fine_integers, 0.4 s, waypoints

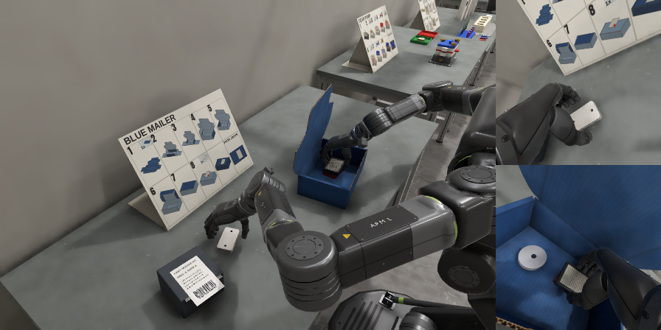R 429 -149 816, 0 0 -100, 99 17 0, 49, tips 15 14 124, 21 77 125, 3 78 125, -12 78 121, -28 74 109. L 523 322 814, -1 0 -100, -93 -36 1, 69, tips 15 -5 124, 21 -89 125, 4 -89 125, -13 -89 122, -28 -91 109. Base. Camera 80 826 1550, 48 -64 -60, -80 -61 1
42916,-14904,81611,20298,23975,26,4850,1451,1419,12447,2071,7748,12535,319,7792,12504,-1237,7781,12144,-2759,7408,10940,52288,32166,81449,25865,-17690,-133,6898,1477,-477,12428,2119,-8860,12545,390,-8891,12537,-1296,-8908,12160,-2776,-9070,10867,0,0,0

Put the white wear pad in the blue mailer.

42839,-14956,80996,20250,24024,14,3371,1503,3521,12059,2066,6495,12332,325,7300,12381,-1186,7474,12132,-2752,7394,10940,52290,32170,81453,25866,-17689,-131,6914,1483,-484,12430,2115,-8876,12545,390,-8873,12536,-1293,-8925,12160,-2782,-9078,10865,4,-13,-3
